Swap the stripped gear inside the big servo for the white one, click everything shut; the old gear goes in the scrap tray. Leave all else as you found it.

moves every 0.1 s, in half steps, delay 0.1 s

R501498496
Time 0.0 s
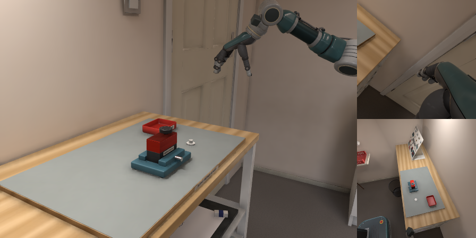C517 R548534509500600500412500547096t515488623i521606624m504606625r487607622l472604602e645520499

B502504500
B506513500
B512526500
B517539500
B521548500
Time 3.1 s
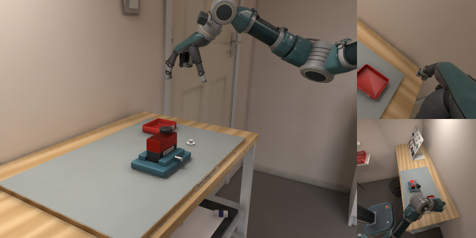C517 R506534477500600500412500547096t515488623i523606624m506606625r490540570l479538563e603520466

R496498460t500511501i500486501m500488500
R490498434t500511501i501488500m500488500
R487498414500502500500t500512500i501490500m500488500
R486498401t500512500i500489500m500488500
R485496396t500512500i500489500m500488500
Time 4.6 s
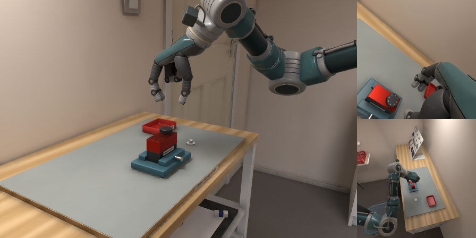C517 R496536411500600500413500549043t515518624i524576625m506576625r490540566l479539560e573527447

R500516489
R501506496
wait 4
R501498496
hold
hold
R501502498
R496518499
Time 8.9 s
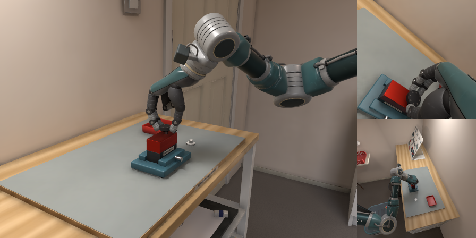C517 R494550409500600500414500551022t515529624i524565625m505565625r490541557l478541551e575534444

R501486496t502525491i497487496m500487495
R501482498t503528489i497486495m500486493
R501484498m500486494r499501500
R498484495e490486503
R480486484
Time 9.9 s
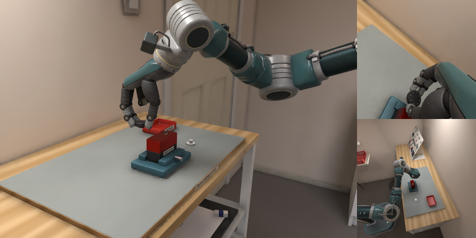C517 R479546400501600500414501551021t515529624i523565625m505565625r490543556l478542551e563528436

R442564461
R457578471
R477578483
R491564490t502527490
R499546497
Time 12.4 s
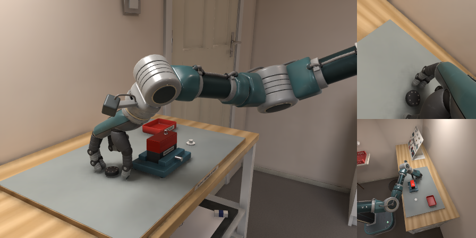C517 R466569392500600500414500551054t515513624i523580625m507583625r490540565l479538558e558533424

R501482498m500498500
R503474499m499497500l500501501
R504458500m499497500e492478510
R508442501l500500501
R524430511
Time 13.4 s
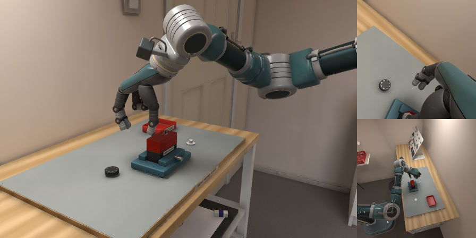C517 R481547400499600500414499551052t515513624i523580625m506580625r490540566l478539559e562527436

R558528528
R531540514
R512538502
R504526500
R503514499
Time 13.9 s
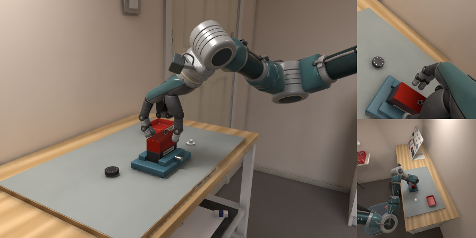C517 R492555406500600500414500551052t515513624i523580625m506580625r490540566l478539559e573532444

hold
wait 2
R500498496t500505500i500495500m500495500
hold
Rt500505500i500495500m500495500
Rt500504500i500496500m500495500
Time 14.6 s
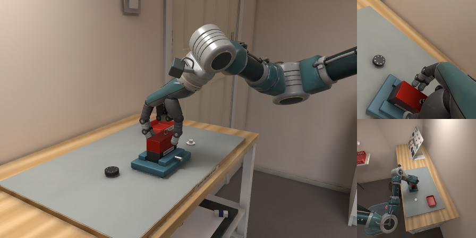C517 R492556406500600500414500551045t515517624i523576625m506576625r490540566l478539559e574533444

Rt500504500i500496500m500495500
Rt500504500i500496500m500495500
Rt500504500i500496500m500495500
R501500498t500504500i500496500m500501500
Rt500504500i500501500m500501500
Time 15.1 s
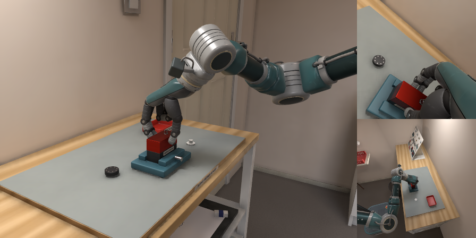C517 R492556406500600500414500551033t515522624i524571625m506570625r490540566l478539559e574533444

Rt500511498i500495499m500493498r500500499l500501499
Rt502523493i499488497m500487496r500500497l501501498
Rt503532488i498482495m499483493l501501497
Rm499484494r500500497
Rt503532488i498482495m499482494r500500497l500500498
Rr500500497l500500498
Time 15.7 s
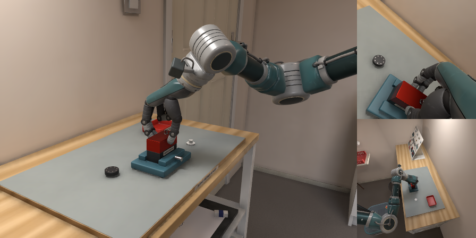C517 R492556406500600500414500551028t515526624i524569625m506569625r490540563l479540556e574533444

Rr500500497l500500498
hold
Rr500501497l500501498
hold
R501496498
R501492496r500501499l500501498
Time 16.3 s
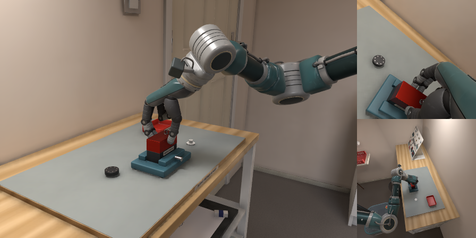C517 R492556406500600500414500551028t515525624i524569625m506569625r490541558l478541553e574533444

R501488496
R501482496
R501476496r500501499
R501476496
R498476499
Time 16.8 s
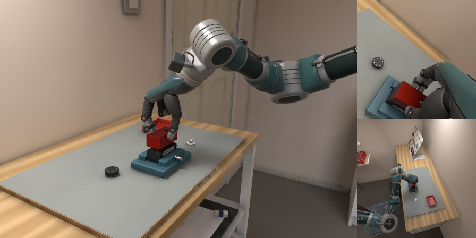C517 R492553405500600500414500551028t515525624i524569625m506569626r490542557l478542551e573532444

R498472499
R501470498
R498470493
R475474476e470480482
R449484453e450478462
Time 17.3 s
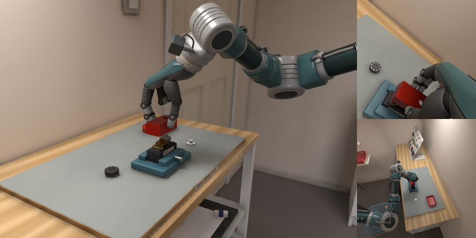C517 R491546405500600500414500551028t515525624i524569625m506569626r490542556l478542551e570528444

R428496435e438468449
R420504427e434460441
R419514427e441472431
R420528427e449488421
R428550435e460500423
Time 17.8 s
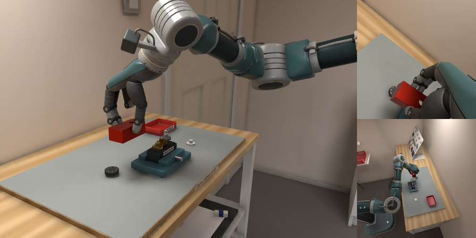C517 R473545389501600500414501551028t515525624i524569625m506569626r490542556l478542551e554520429

R442566444e470494437
R462576464e483488466
R481572482e492490486
R493554495e498498495
R500532500e500498500
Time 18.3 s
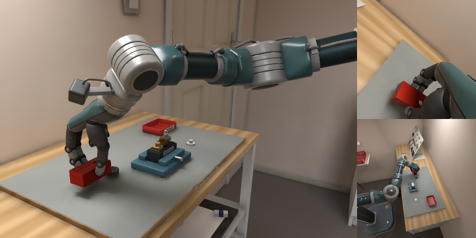C517 R459562377501600500414500551028t515525624i524569625m506569626r490542556l478542551e547518415

R503514499
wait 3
Rt503525492i498487496m500487495r500501500
Rt501509498i499496499m500495499
Rt500499500i500501500m500501500r500499500
Rt500499500i500501500r500499500
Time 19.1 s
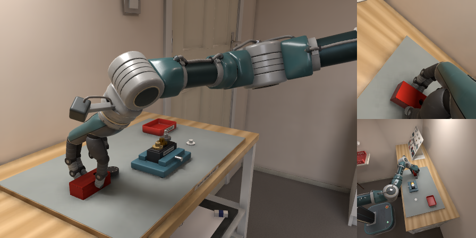C517 R459567377500600500414500551029t516524624i524569625m507569626r490543556l478542551e547517415

Rt500499500i500502500m500502500
Rt500498500i500502500m500502500
Rt500494500i500505500m500505500r500500501l500499501
Rt500490500i500510500m500509500r500498503
Ri500508500r500499506l501498505
Rt500496500i500504500m500504499l501499504
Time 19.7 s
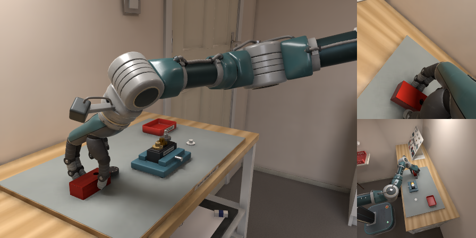C517 R459567377500600500414500551044t515517625i524576626m507576626r490541558l478541552e547518415

Rr500500503
Rr500500502l500500502
Rr500500502
R502494501l500500502
R502488501r500500502l500500502e496482505
R501482498e494474504
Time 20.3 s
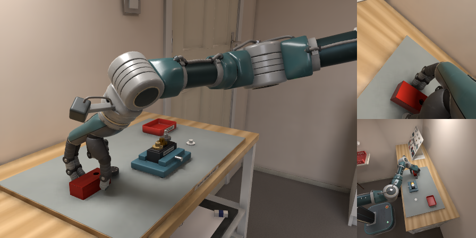C517 R459566377500600500414500551052t515513625i524580626m507580625r490541564l478540557e547517416

R501476498l500500501e495478502
R501470496l501500501e497480503
R503470499e497482503
R503474499
R503482499
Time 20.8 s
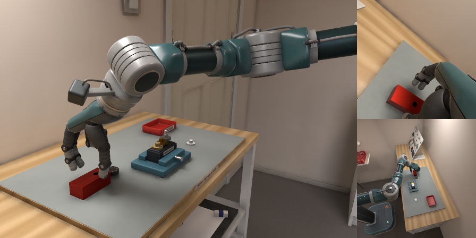C517 R459560377500600500414500551052t515513625i524580626m507580625r490540566l479540559e546511417

R501490498
hold
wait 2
Ri500501500m500499500
Rt500494501i498507501m499490497
Rt500485501i495517501m498471479
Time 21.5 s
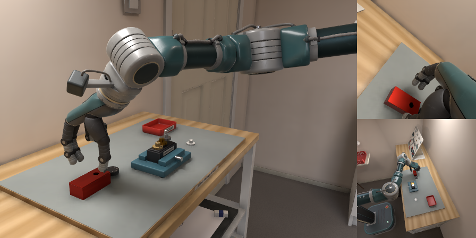C517 R459558377500600500414500551052t515513625i524581626m507580625r490540566l479540559e546510417

Rt500479499i494521499m499467460
Rt500482498i494516497m501480462
Ri496507497m501493477
Rm501499489
Rm501499494
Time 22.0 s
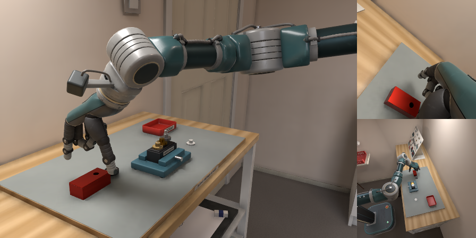C517 R459558377500600500414500551070t515489623i516605624m506545581r490540566l479540559e546510417

Rm500500496
R503498499t500504501i500496501
R506484502t500513502i500486502e500486506
R512466509t500517502i500482502e504474518
R522462517t500514501i500485501e511476532
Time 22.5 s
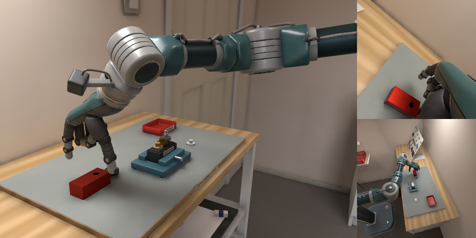C517 R459557377500600500414500551063t515493624i516599625m506544574r490540566l479540559e546509418

R533468527501500503500t500511500i500488500
R537474531t500511500i500489500
R540480534t500511500i500489500
R540488534502500501500t500510500i500488500
R542492535t500509500i500487500
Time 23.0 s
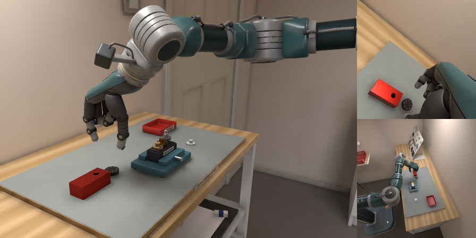C517 R467548385498600501414498551031t515514625i516576626m506544574r490540566l479540559e550505429

R543494533t499509500i499494500
R542496535500500500500t500510500i500495500e533500544
R542498535502500501500t501507498i501490497m500500499e533498542
R542498535t500501500i500498500m500499500e534498540
R541500533501500503500t500503499i500498499e537502539
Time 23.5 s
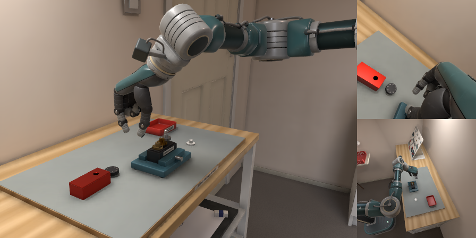C517 R479547395497600502414497551009t515529624i516562625m506544574r490540566l479540559e559505442

R540500534t501514496i502489496m500500498r500500498l500500499e537500537
R542502535t500502500i500502500m500501500r500500501l500499500
R543504533t500503500i500498500m500501500r499500500
R536512529t499494502i498508503m500500501r500500501l500500501
R529522524
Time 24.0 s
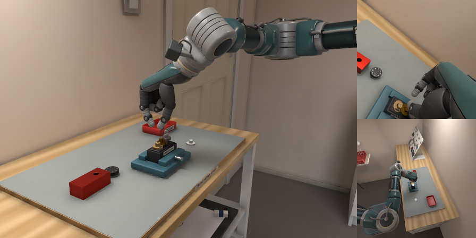C517 R490548405496600502414495551002t516534623i516559624m506544574r490540566l479539559e570506452

R518528513502500501500
R507530505
R501520498
R501508498
hold
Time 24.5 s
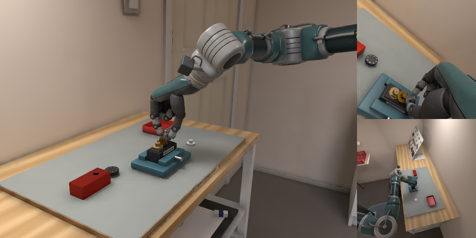C517 R494554409495600503414494551007t515531624i515563626m506544574r491540566l479539560e575509455

hold
Rt500501500i500498500
Rt500505500i501494500
Ri501494500
Rt500504500i501494500
Rt500504500i500497500
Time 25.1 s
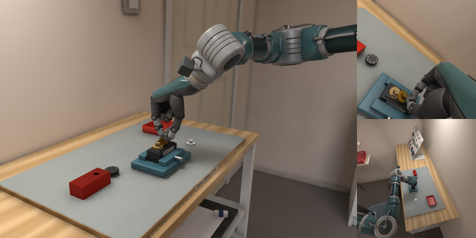C517 R494554409495600503414494551002t515534624i516558626m506544574r491540566l479539560e575509455

Rt500503500i500499499
Rt500504499i501493498l500500499
Rt501508497i502488496m500500497r499500497l500500497
Rl501500497
Rt501509497m500500497r500500497
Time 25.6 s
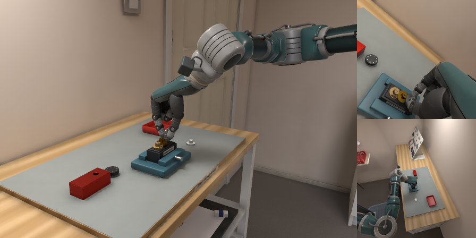C517 R494554409495600503414494551000t515536625i516556626m506544573r490540565l479539558e575509455

Rm500500497r500500497l501501498
Rm500500497l500500498
R501498498m500500497r500500497l500500498
R499496497m500500497r500500497l500500498
R499490497
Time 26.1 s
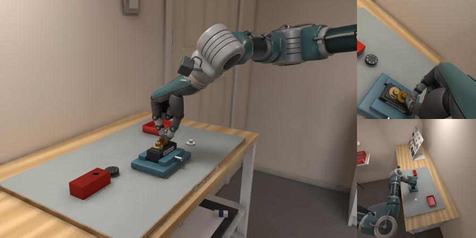C517 R494554409495600503414495551000t515536624i516556626m506544567r490540560l479540554e575509455

R501484498500500500500m500500497r500501497l500501498
R501478496
R501472496
R493474478m500501498r500501499l500501499e484484492
R482482452e461488473
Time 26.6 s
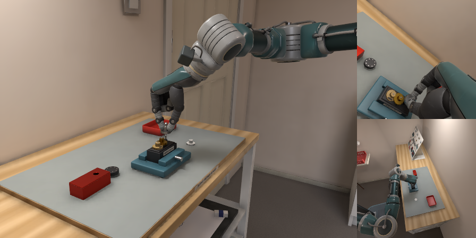C517 R494549409495600503414495551000t515536624i516556626m506544564r490541557l478541552e575508456

R471492425e441494452
R466500408r499502499
R464510403
R466520404
R469538412e450520428
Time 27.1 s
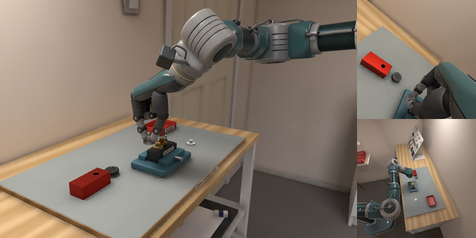C517 R485549387496600503414495551000t515536624i516556626m506545563r490543556l478542551e560507442

R473558424e463528435
R480566445e478532451
R490566471
R498552489
R501532496
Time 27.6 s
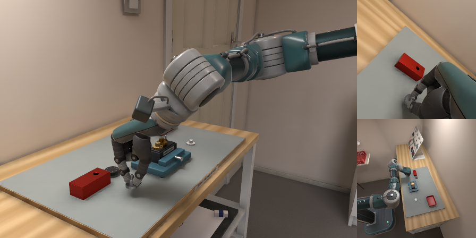C517 R479565372496600503414495551000t515536624i516556626m506545563r490543556l478542551e551514427

R503514499
hold
R501500498
hold
Ri501491497
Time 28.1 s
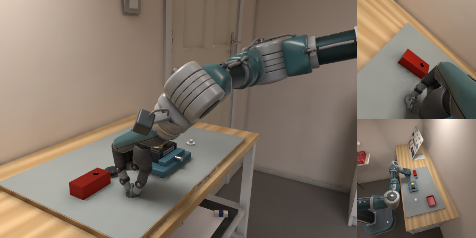C517 R479568372495600503414495551000t515536624i516556626m506545563r490543556l478542551e552517426

Rt501504499i501496499
Rt500499500i500501500
hold
Rt500498500i500501500
Rt500498500i500502500
Rt500496500i499504500
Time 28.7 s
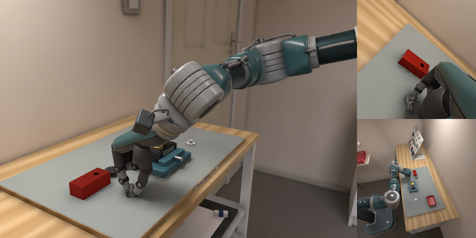C517 R479568372495600503414495551003t515534624i516558626m506545563r490543556l478542551e552517426

Rt500495500i499506499m500498503r500498504l501498502
Rt500498500m500499503r500499503l501497503
Ri500502500m500499507r500498506l500498505
Rm500500505r500500504l500500504
R503496499r500500504l501500503
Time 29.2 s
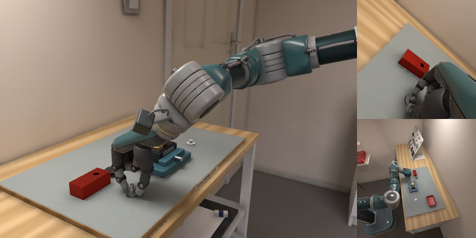C517 R479568372495600503414495551009t514530624i516564626m506543568r490541561l478539556e552517426

R501492498m500500502r500500502l501500502
R501486498m500500502r500500502
R501480498m500500502r500500502l500500502
R503466503m500500502
R505450508m500500502r500499501
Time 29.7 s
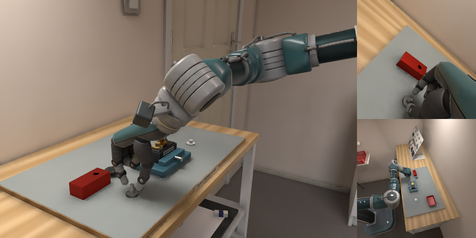C517 R480565372496600502414495551008t514530624i516563626m506543572r490541565l479539559e551516427

R511442528m500500502e507464528
R522442551r500499501
R528454573
R533472583
R533490587
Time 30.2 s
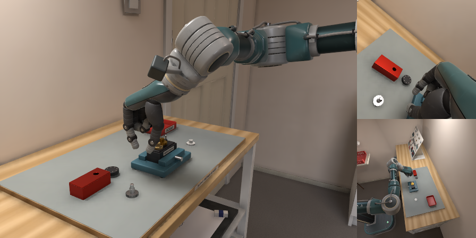C517 R484551385495600503414495551008t514530624i516563626m507543574r490540566l478539560e556508437

R534498585e561494566
R531510571e553494552
R523520553e542506535
R513524528e525512518
R504522508
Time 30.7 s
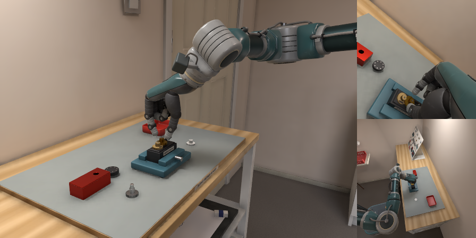C517 R492553405495600502414495551008t514530624i516563626m507543574r490540566l478539560e571508452

R501516498
hold
R501500498
hold
Rt501501500i500498500
Rt500505500i500494500
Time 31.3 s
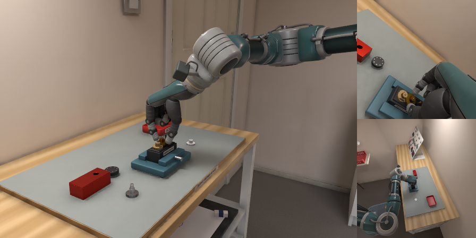C517 R492556406495600503414495551008t515530624i516563626m507543574r490540566l478539560e572510453

Rt500505500i500494500
Rt500505500i500493500
Rt500505500i501493500
Rt500505500i500496499
Rt501502499i501495498
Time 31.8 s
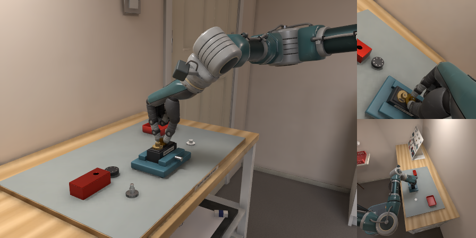C517 R492556405495600503414495551000t515535625i516557627m507543574r490540566l478539560e572510453

Rt501506498i502491497m500500499r500500499l500500499
Rt501510496i502487496m500500497r500500497l501500497
Ri502488496
Rt501509497m500500497r500500497l501501497
Rm500500497r500500497l501501497
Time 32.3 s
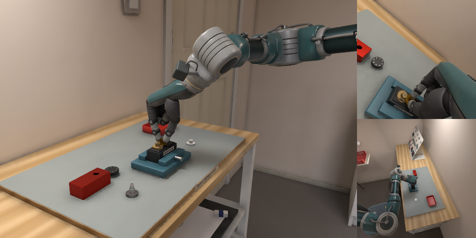C517 R492556406495600503414495551000t514536624i516555626m507543571r490540563l479539557e572510453

R501500496m500500497r500500497
R501498498m500500497r500500497l500500498
R501492498
R501486498t502508498i501490497m500500497r500501497l500500498
R500480496t502505499i501493498r500501498l500501498
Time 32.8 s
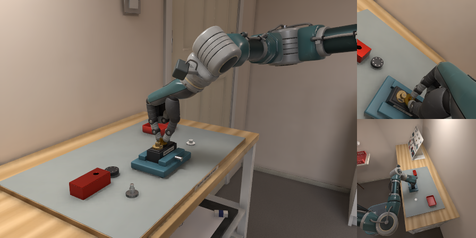C517 R492555406496600503414495551000t514536624i516555626m507543567r490540559l479540553e572509453

R500478496t502504499i501494498m500501499r500502499l500501500
R501476496m500501501r500501501
R501478496m500500502r500500502l500500502
R494482483t501506498
R484486458
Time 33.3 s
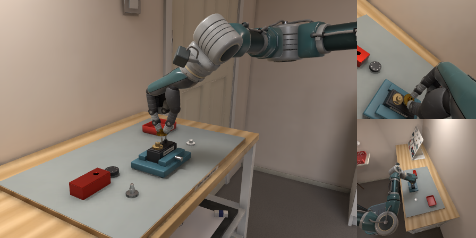C517 R492549405495600503414495551000t516535625i516555626m507544567r490541559l478541554e571507453

R472496432e450498456
R468512415e440504439
R469538418e447518437
R477564431
R485572456
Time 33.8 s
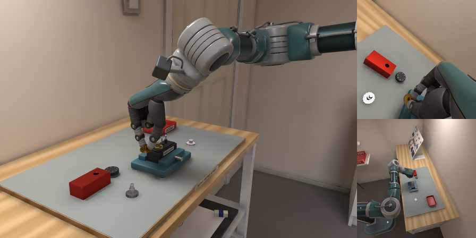C517 R484554386496600503414495551000t516535624i516555626m507544567r490541560l478541554e559508441

R494568476t500507498i501493498
R499550491i501494498
R501532496t500505499
R501516498
R503506499t501506499i501495499m500500501
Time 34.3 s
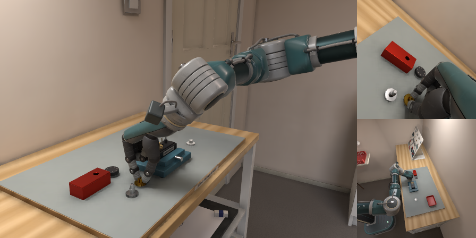C517 R482568382496600503414495551000t515535624i516554626m507544567r490541560l478541554e557517435

Rr500500501l501500501
hold
Rt500505498
Rt500502499i500498499
Rt500499500i500501500r500500499l499500499
hold
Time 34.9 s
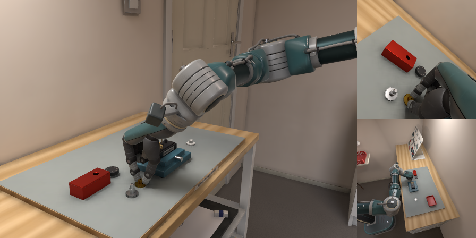C517 R483568382495600503414495551000t515535624i516555626m507544568r490541561l479541555e557517435

Rt500498500i500502500
Rt500497500i500503500
Rt500496500i499505500
Rt500492500i499508499m500500503r500500502l501500502
Rt500495500i499505499m500500502r500499504l500500503
Rt500498500m500500502r500499505
